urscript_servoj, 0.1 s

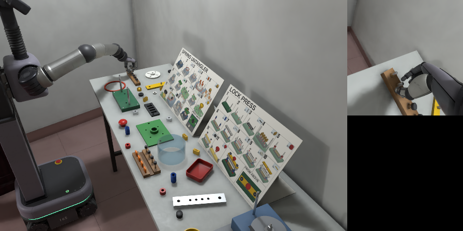R joints 110 -1 52 62 95 43 -123, 633 95 38, 1 0 -100, 98 20 1, 9, tips 12 24 105, 13 55 105, 5 37 62, -8 34 55. Torso joints 630. Base. Camera 81 -1583 887, 37 74 -57, 89 -46 -2
servoj([1.9218, -0.0131, 0.9073, 1.0894, 1.6590, 0.7465, -2.1494])
rq_move(225)
set_thumb([0.012, 0.024, 0.105])
set_index([0.013, 0.055, 0.105])
set_middle([0.005, 0.037, 0.062])
set_ring([-0.008, 0.034, 0.055])
set_torso([0.630])
set_base([0.000, 0.000, 0.0000])

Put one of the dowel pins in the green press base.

rq_move(250)
set_thumb([0.012, 0.029, 0.105])
set_index([0.013, 0.051, 0.105])
set_ring([-0.008, 0.034, 0.056])
